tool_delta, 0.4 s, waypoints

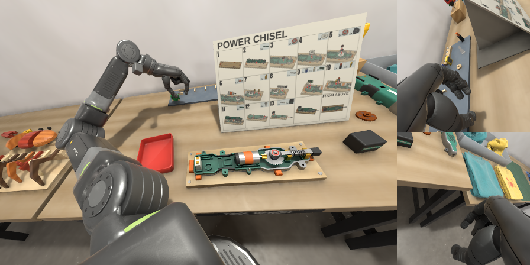R 436 222 -107, 7 100 -6, 67 0 74, 18, tips 15 24 124, 15 70 125, 6 43 74, -10 41 66, -22 39 59. L -125 279 521, 14 99 3, -94 14 -30, 28, tips 15 -25 124, 24 -68 125, 6 -69 125, -10 -41 66, -21 -39 59. Base. Head 54 39. Camera 376, -12 71 70, 99 16 0

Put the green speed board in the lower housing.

R500500500500500500499t499500500i500500500m500501500r500500499l500500499 L462509501496494451499t500501499i500500500m500500500r500500500l500500500 B500500500
